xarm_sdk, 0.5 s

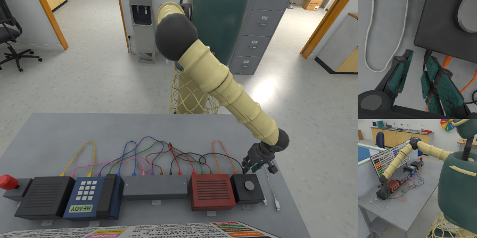R 723 151 893, 0 0 -100, 0 -100 0, 27. Base. Camera 1024 -234 1593, -64 7 -77, 3 100 6
arm.set_servo_cartesian([723.2, 150.9, 892.6, 179.9, 0.0, 0.2])
arm.set_gripper_position(205)
base.move(0.0, 0.0, 0.0)

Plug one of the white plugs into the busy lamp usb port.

arm.set_servo_cartesian([750.9, 213.8, 908.0, 179.8, 0.2, -2.7])
arm.set_gripper_position(237)
base.move(0.1, 0.0, 0.0)
